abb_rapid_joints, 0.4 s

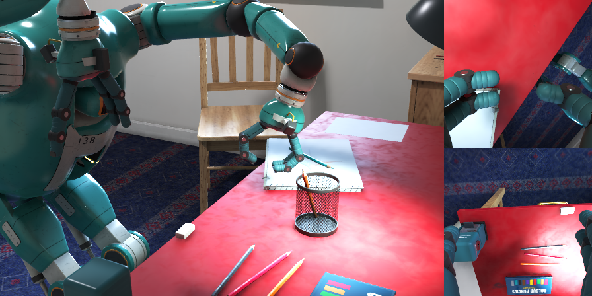R joints 122 100 -65 111 113 -105 -47, 436 -347 245, 0 0 -100, 0 100 0, 126, tips 0 -75 146, 12 74 147, -12 74 147. L joints 128 33 -98 55 -51 84 -106, 574 3 76, -29 -17 -94, -81 -48 33, 36, tips 0 27 130, 12 -26 131, -12 -26 131. Torso joints 335. Camera 1021 -972 536, -45 81 -36, 88 48 -2
T_ROB_R: MoveAbsJ [122.0,99.9,-65.4,110.8,112.6,-105.3,-46.6], vmax, fine, tool0;
T_ROB_R: g_MoveTo 126.1;
T_ROB_R: Set_thumb [0.0,-74.9,145.6];
T_ROB_R: Set_index [11.5,73.6,146.7];
T_ROB_R: Set_middle [-11.5,73.6,146.7];
T_ROB_L: MoveAbsJ [127.7,33.3,-97.7,55.3,-51.1,84.2,-105.8], vmax, fine, tool0;
T_ROB_L: g_MoveTo 35.7;
T_ROB_L: Set_thumb [0.0,27.2,129.5];
T_ROB_L: Set_index [11.5,-25.6,131.1];
T_ROB_L: Set_middle [-11.5,-25.7,130.6];
Set_torso [335.3];

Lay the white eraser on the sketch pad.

T_ROB_R: MoveAbsJ [122.0,100.0,-65.3,110.8,112.6,-105.3,-46.7], vmax, fine, tool0;
T_ROB_L: MoveAbsJ [131.4,21.2,-96.4,54.5,-56.4,82.0,-106.6], vmax, fine, tool0;
T_ROB_L: g_MoveTo 36.0;
T_ROB_L: Set_thumb [0.0,27.1,129.9];
T_ROB_L: Set_index [11.5,-25.7,131.0];
T_ROB_L: Set_middle [-11.5,-25.7,130.5];
